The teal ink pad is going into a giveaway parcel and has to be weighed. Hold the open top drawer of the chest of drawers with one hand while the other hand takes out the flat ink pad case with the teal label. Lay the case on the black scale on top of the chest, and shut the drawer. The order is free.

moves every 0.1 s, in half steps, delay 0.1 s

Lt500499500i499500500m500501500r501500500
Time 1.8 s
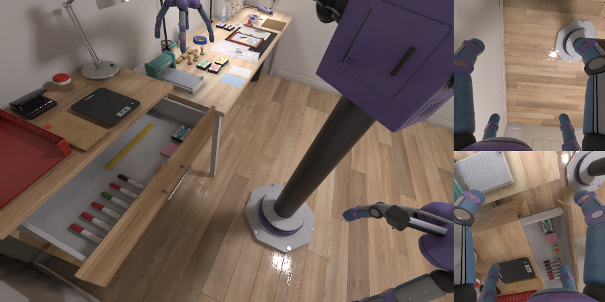C551 R465590474500600500506500400196t500390679i609500679m500609679r391500679 L581590264500600500456500590195t500610679i610500679m500390679r390500679

Lt500488500i488500500m500512500r512500500
Li488500500m500512500r512500500
L500502500502502502500t500490500i489500500m500511500r511500500
L500504500t500494500i489500500m500511500r511500500
L498508500505502503500t500495500i489500500m500511500r511500500
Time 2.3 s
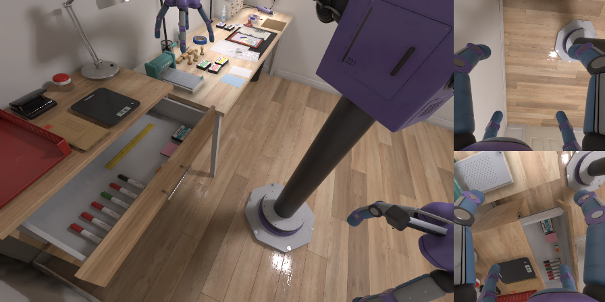C551 R465590474500600500506500400196t500390679i609500679m500609679r391500679 L581590264500600501456499590175t500598679i597500679m500403679r403500679

L496510501505504503500t500495500i489500500m500511500r511500500
L496510499505504505500t500493500i489500500m500511500r511500500
L496512499505506505500t500492500i489500500m500511500r511500500
L496514501507506507500t500492500i489500500m500511500r511500500
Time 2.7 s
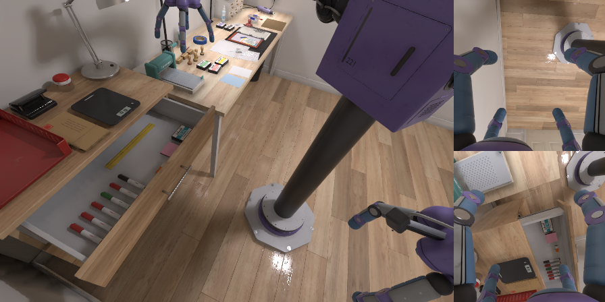C551 R465590474500600500506500400196t500390679i609500679m500609679r391500679 L580592264497600504459495591155t500590679i584500679m500416679r416500679

L494516501509506506500t500491500i489500500m500511500r511500500
L492518500510506508500t500491500i488500500m500512500r512500500
L492520500510508508500t500491500i488500500m500512500r512500500
L492520500510508510500t500491500i488500500m500512500r512500500
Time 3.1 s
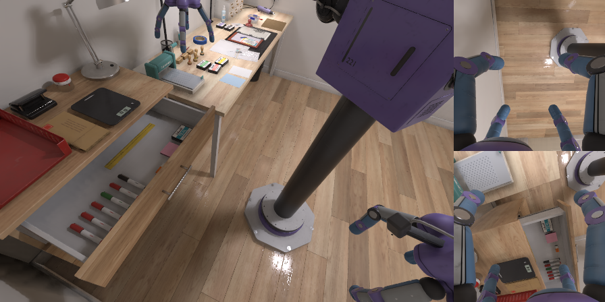C551 R465590474500600500506500400196t500390679i609500679m500609679r391500679 L579596264492599511463487592130t500579679i570500679m500430679r430500679

L490522502510508512500t500491500i488500500m500512500r512500500
L488524502510508512500t500489500i488500500m500512500r512500500
L486526503511508514500t500488500i494500500m500506500r506500500
L484528503511508514500t500488500i494500500m500506500r506500500
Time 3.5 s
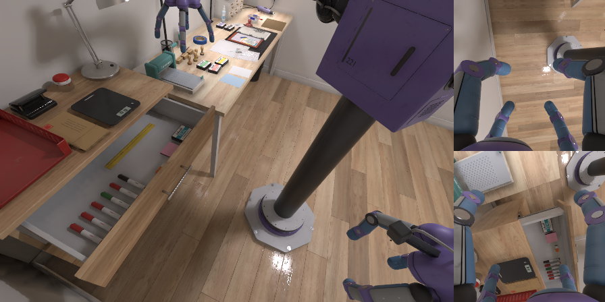C551 R465590474500600500506500400196t500390679i609500679m500609679r391500679 L576600265485597519471477593103t500567679i556500679m500444679r444500679

L482530503511510516500t500487500
L480530502511508516500t500496499i492500498m500508498r508500498
L480530502512508518500t500487496i478500493m500522493r522500493
L478532500510506519500t500494498i492500498m500508498r508500498
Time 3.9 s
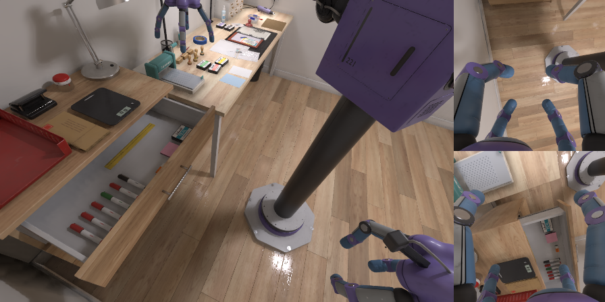C551 R465590474500600500506500400196t500390679i609500679m500609679r391500679 L572606266475592529480466592082t500553679i549500679m500451679r451500679

L474534501510506520500t500487497i488500496m500512496r512500496
L471536499510506520500t500504502i513500504m500487504r487500504
L469536500510504520500
L467538500510502520500
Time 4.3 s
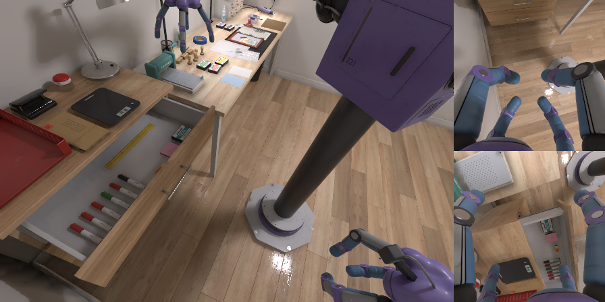C551 R465590474500600500506500400196t500390679i609500679m500609679r391500679 L567613266464585538491456589060t500543676i537500675m500463675r463500675

L464540501510502522500
L463542499508502523500
L461542499508500523500
L458544502508498521500
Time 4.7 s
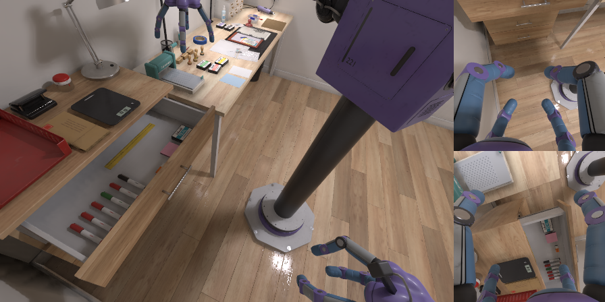C551 R465590474500600500506500400196t500390679i609500679m500609679r391500679 L559622266452575545500449586079t500550679i549500679m500451679r451500679

L456548502508498521500
L454550505508498521500
L452552507508496519500
L450550514507496517500
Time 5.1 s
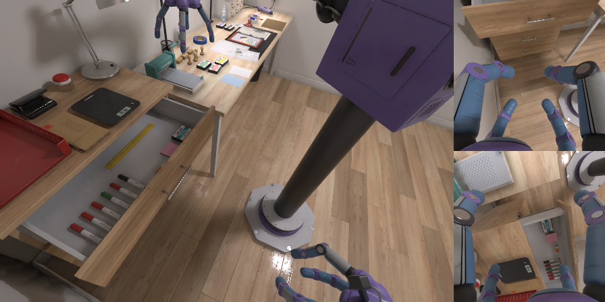C551 R465590474500600500506500400196t500390679i609500679m500609679r391500679 L549631267440563549508444582080t500550679i549500679m500451679r451500679

L446552518507496517500
L445554523507496517500
L444554527509496515500
L443552533509496513500
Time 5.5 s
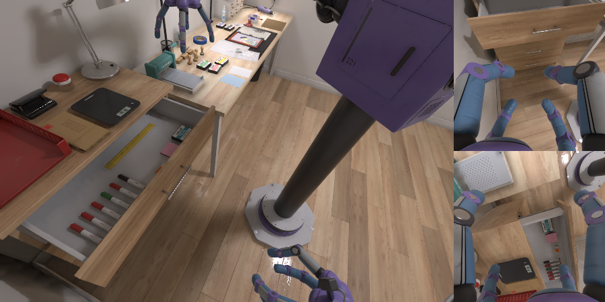C551 R465590474500600500506500400196t500390679i609500679m500609679r391500679 L538642271432552552514440579080t500550679i549500679m500451679r451500679

L442550539507496513500
L442548548507498513500
L439546552508498511500
L440544558508498509500
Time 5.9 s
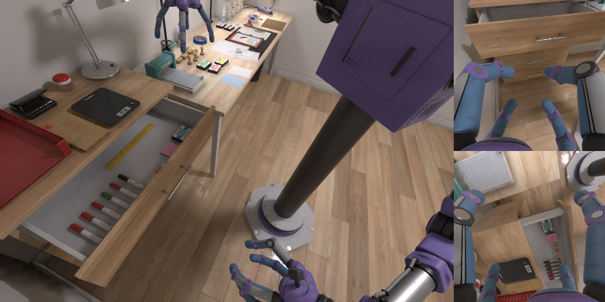C551 R465590474500600500506500400196t500390679i609500679m500609679r391500679 L525653279426541554519437575080t500550679i549500679m500451679r451500679

L443540564506500509500
L444534568505502507500
L444530570507502507500
L446526569505502505500
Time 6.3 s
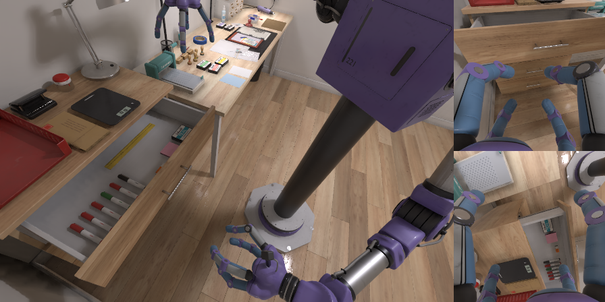C551 R465590474500600500506500400196t500390679i609500679m500609679r391500679 L512661293424533556524434571080t500550679i549500679m500451679r451500679

L450524571505502505500
L454518570505504505500
L456514569505504505500
L461510564505504503500
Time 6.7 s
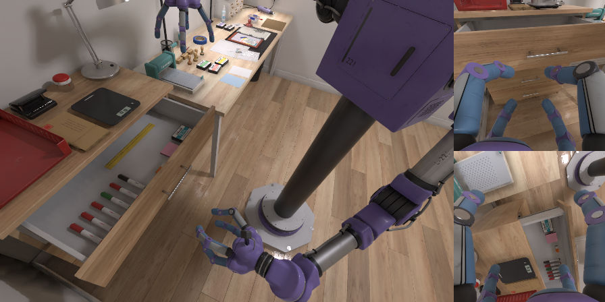C551 R465590474500600500506500400196t500390679i609500679m500609679r391500679 L501666308424527559529432568080t500550679i549500679m500451679r451500679

L465506560503504504500
L470504555503504504500
L475504550
L481502540502502502500
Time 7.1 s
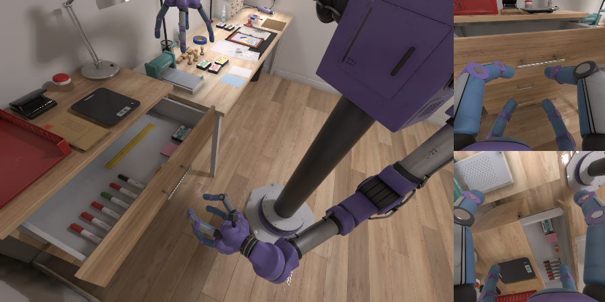C551 R465590474500600500506500400196t500390679i609500679m500609679r391500679 L493667322425523562533431565080t500550679i549500679m500451679r451500679

L484500532502502502500
L488500523502502502500
L493500516500502502500
L497500507
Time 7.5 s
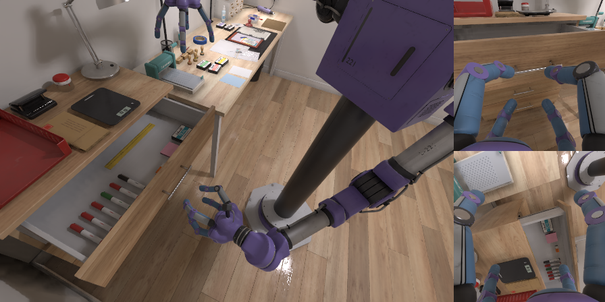C551 R465590474500600500506500400196t500390679i609500679m500609679r391500679 L489668329426521564535431563080t500550679i549500679m500451679r451500679

hold
hold
Li499500500m500501500r501500500
L498502502t500489500i488500500m500512500r512500500
L495504505
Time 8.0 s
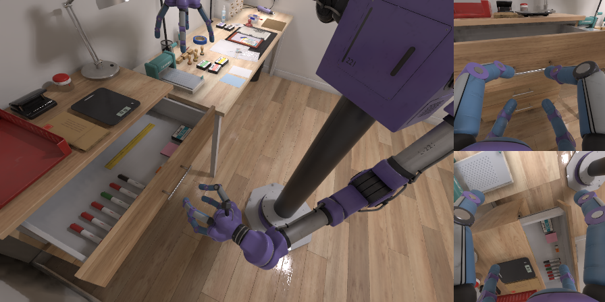C551 R465590474500600500506500400196t500390679i609500679m500609679r391500679 L489668330426521564535431563080t500550679i549500679m500451679r451500679

L488504512t500489500i494500500m500506500r506500500
L481504518t500493498i489500496m500511496r511500496
L475508521t500498500i497500500m500503500r503500500
L474510523t500493497i487500495m500513495r513500495
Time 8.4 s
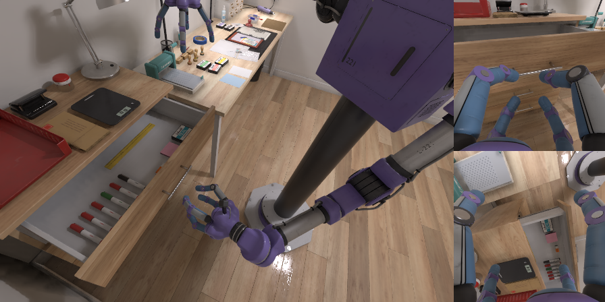C551 R465590474500600500506500400196t500390679i609500679m500609679r391500679 L487669332426520564536431563055t500537678i538500678m500462678r462500678

L470512526t500502501i503500501m500497501r497500501
L467514531t500502502i503500502m500497502r497500502
L467512529t500504502i506500503m500494503r494500503
L467512531
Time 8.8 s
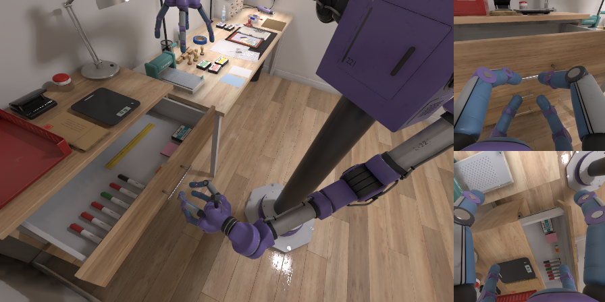C551 R465590474500600500506500400196t500390679i609500679m500609679r391500679 L480671338426520564536431563051t500536678i534500678m500466678r466500678

L469510528
L470510526
L475508521
L481508518
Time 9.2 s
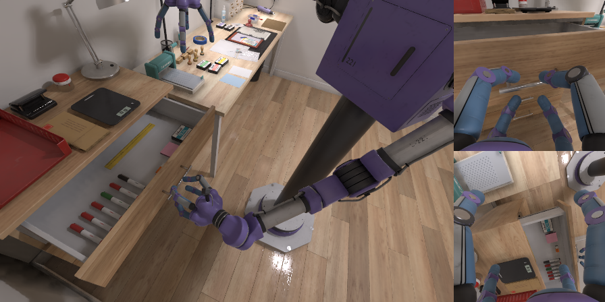C551 R465590474500600500506500400196t500390679i609500679m500609679r391500679 L473673344426520564536431563054t500537679i536500679m500464679r464500679

L486504513
L491504508
L496502503
L498500500
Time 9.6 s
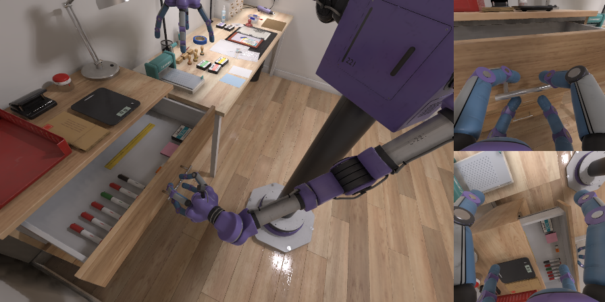C551 R465590474500600500506500400196t500390679i609500679m500609679r391500679 L470675347426521564536431563054t500537679i536500679m500464679r464500679

hold
hold
Lt500495500i495500500m500505500r505500500
L498502502
L496502503t500495500i495500500m500505500r505500500
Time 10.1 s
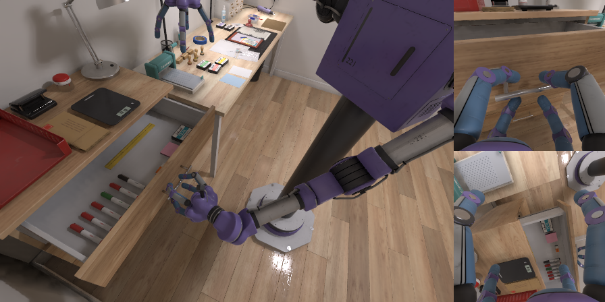C551 R465590474500600500506500400196t500390679i609500679m500609679r391500679 L470675347426521564535431563052t500536679i536500679m500464679r464500679

L496502501t500495500i495500500m500505500r505500500
L496502501t500495500i495500500m500505500r505500500
Lt500495500i495500500m500505500r505500500
Lt500495500i495500500m500505500r505500500
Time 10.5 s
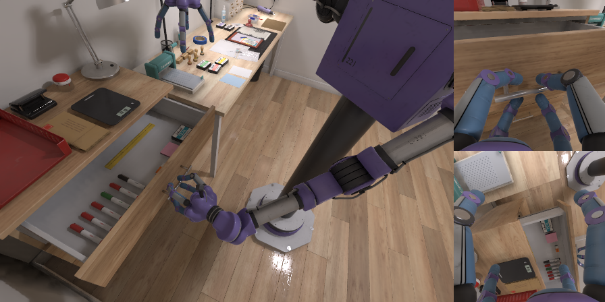C551 R465590474500600500506500400196t500390679i609500679m500609679r391500679 L469675348426521564535431563039t500529679i529500679m500471679r471500679

Lt500495500i495500500m500505500r505500500
Lt500495500i495500500m500505500r505500500
Lt500495500i494500500m500506500r506500500
Lt500495500i494500500m500506500r503500500
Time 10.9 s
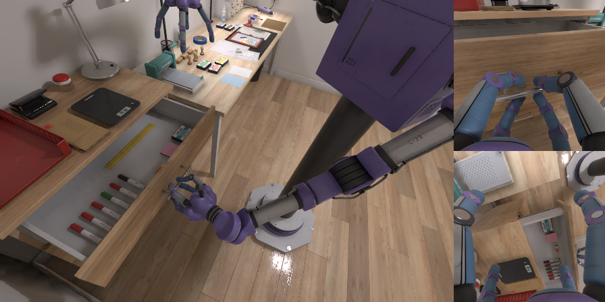C551 R465590474500600500506500400196t500390679i609500679m500609679r391500679 L469675348426521564535431563027t500523679i524500679m500476679r476500679

Lt500495500i494500500m500501499r500500499
Lt500495500i494500500
Lt500500499i494500500
Li494500499
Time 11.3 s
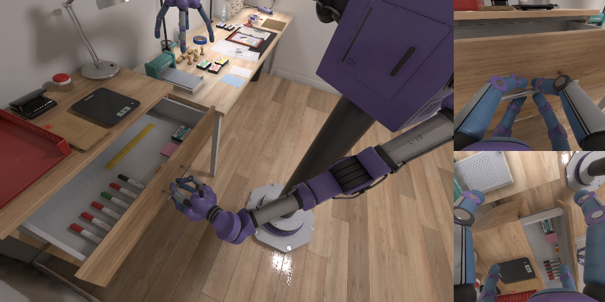C551 R465590474500600500506500400196t500390679i609500679m500609679r391500679 L469675348426521564535431563020t500517679i517500680m499478679r477499679

Li493500499
Li498500499
Lt500495498i491500495m501509496r508501496
Lt500489495i484500490m501516492r516501492
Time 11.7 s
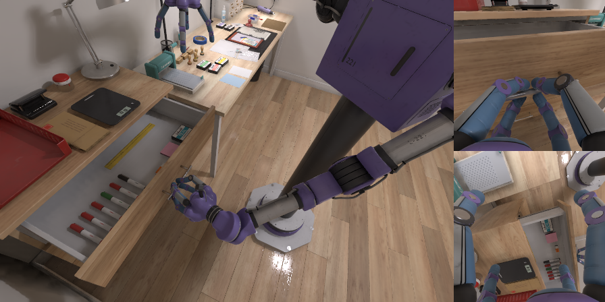C551 R465590474500600500506500400196t500390679i609500679m500609679r391500679 L469675348426521564535431563021t500518678i512500680m499477679r477499679

Lt500486493i479500486m501521488r521501489
Lt500489494r519501490
Li481499487r517503491
Rt500506500i494500500m500494500r506500500 Lr516505491
R501504496498502498500t500512500i488500500m500488500r512500500 Li481498487m503518489
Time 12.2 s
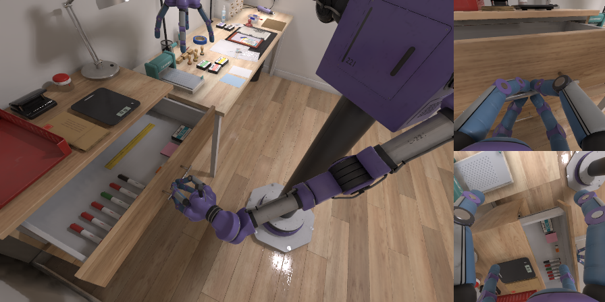C551 R465590474500600500506500400196t500390679i609500679m500609679r391500679 L469675348426521564536431563014t500514677i510501678m498481678r481497677

R500506490493504495500t500511500i489500500m500489500r511500500 Li481498488r515506491
R501510485491506494500t500508500i489500500m500489500r511500500
R501514484488508492500t500506500i489500500m500489500r511500500
R500518480484512491500t500505500i489500500m500489500r511500500 Li481497488m504518490r515507492
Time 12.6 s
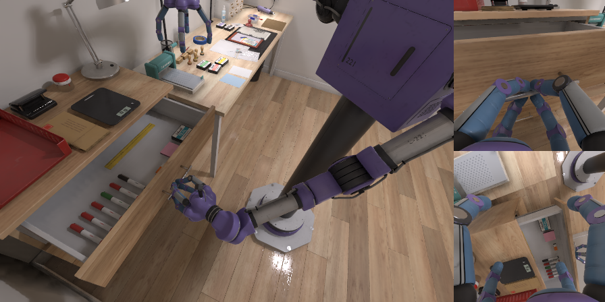C551 R465591472503600496504496400174t500403679i596500679m500596679r404500679 L469675348426521564536431563014t500514677i510501678m498481678r481497677

R497520476480514490500t500506500i489500500m500489500r511500500
R499522472477516486500t500507500i489500500m500489500r511500500
R498524466473516485500t500508500i489500500m500489500r511500500
R496524466471516487500t500508500i496500500m500496500r504500500 Lt500490494m505518489r515508491
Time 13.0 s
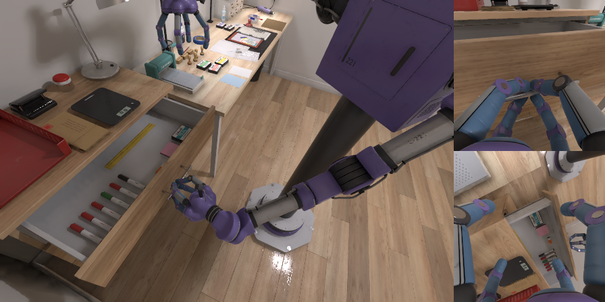C551 R465596467510598482493482402152t500411679i582500679m500582679r418500679 L469675348426521564536431563014t500514677i510501678m498481678r481497677

R496524468471518487500t500509500i496500500m500496500r504500500
R496522468471518487500t500509500i497500500m500497500r503500500
R498522468471516487500t500500499i494500500m500494500r506500500
R499520472469516488500t500510500i479500498m500479498r521500498 Li481496487m506518489r515509491
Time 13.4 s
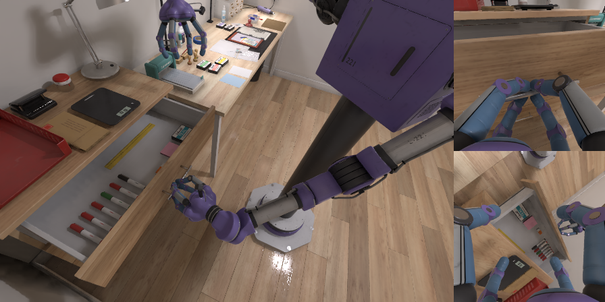C551 R464601459517590460478464409134t500422679i576500679m500576679r424500679 L469675348426521564536431563014t500514677i510501678m498481678r481497677

R497522474469518488500t500503500i499500500m500499500r501500500
R495520474471520487500t500513499i488500498m500488498r512500498
R497520472473522489500t500498499i510500500m500510500r490500500
R495520472474522491500t500497500i508500500m500508500r492500500 Li481495488r515510492
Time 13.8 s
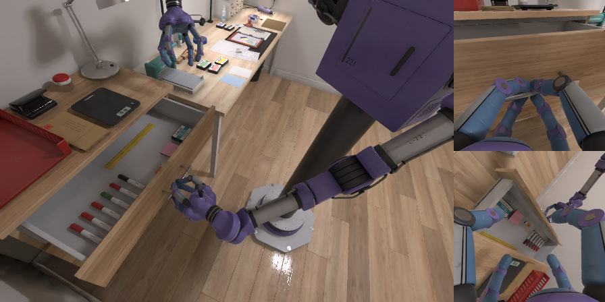C551 R464605452518577439462449423117t500429679i566500679m500566679r434500679 L469675348426521564536431563014t500514677i510501678m498481678r481497677

R495520474474524491500
R495520474474524491500
R495518474474526491500
R495518474476526490500
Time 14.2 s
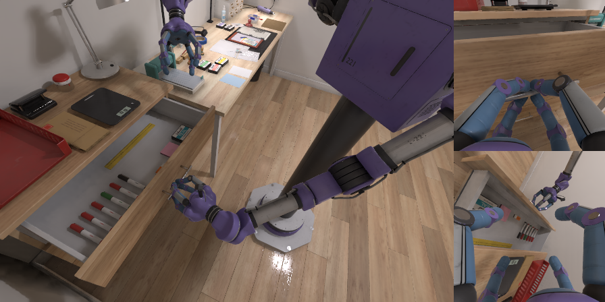C551 R462609446512563423446439442127t500427679i573500679m500573679r427500679 L469675348426521564536431563014t500514677i510501678m498481678r481497677

R497518476476526492500 Li481494487m507518489r515511491
R497518476477526494500
R496516478475526495500
R496516478475526495500
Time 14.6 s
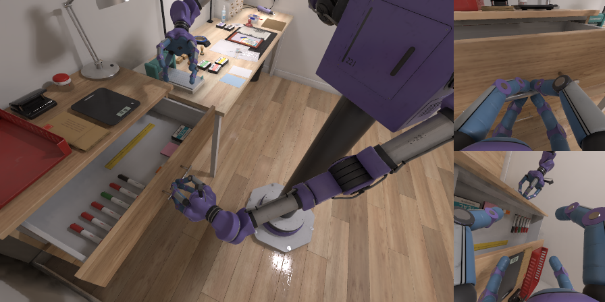C551 R461612440500548412433435465128t500426679i573500679m500573679r427500679 L469675348426521564536431563014t500514677i510501678m499481678r481497677

R496516480475528497500 Li482494488r514512492
R498514480475528499500
R498512480475528499500
R496514480475528499500 Lt500489494i481493487m508518489
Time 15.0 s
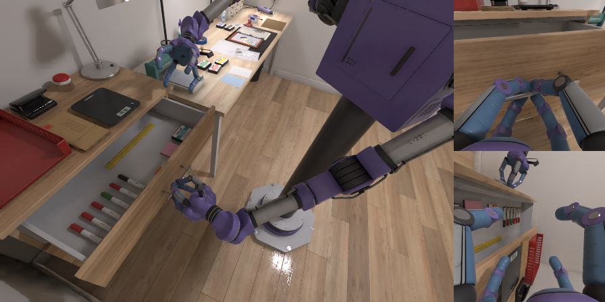C551 R460615436483531407426433491128t500426679i573500679m500573679r427500679 L469675348426521564536431563014t500514677i510501678m499481678r481497677

R496514480477528498500
R496516478479530496500
R496516476480530494500
R497516476482530489500
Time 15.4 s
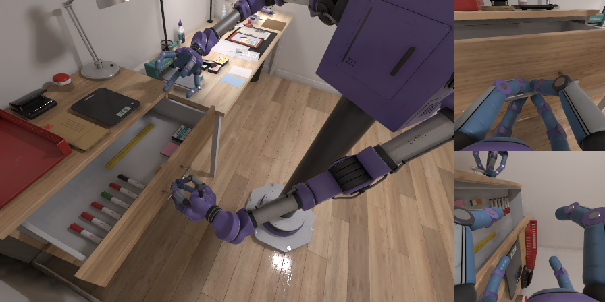C551 R458618432464516408426435518128t500426679i573500679m500573679r427500679 L469675348426521564536431563014t500514677i510501678m499481678r481498677

R497516476483530487500
R496518476487528484500
R494518477488528480500
R494516477490526478500 Li482493488r514513492
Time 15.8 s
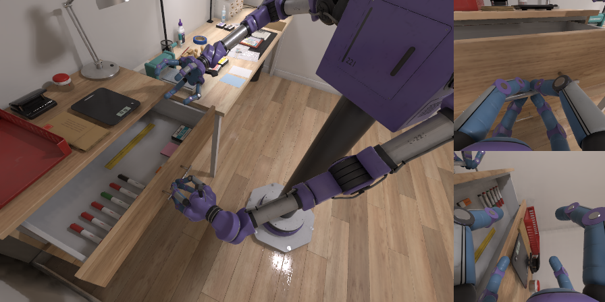C551 R457621428446510416426446541128t500426679i573500679m500573679r427500679 L469675348426521564536431563014t500514677i510500678m499481678r481497677

R496516476493526475500
R494516481495524474500
R497516482497522472500
R495514485499522472500
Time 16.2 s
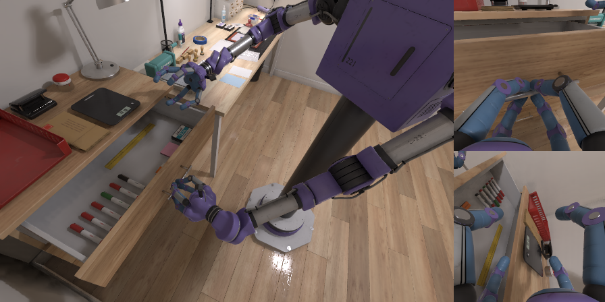C551 R455625424434516427428463558128t500426679i573500679m500573679r427500679 L469675348426521564536431563014t500514677i510500678m499481678r481498677

R497512486501522471500
R500512490503522471500 Li482492488m509518489r513513492
R500512492502520469500
R500510492504518469500
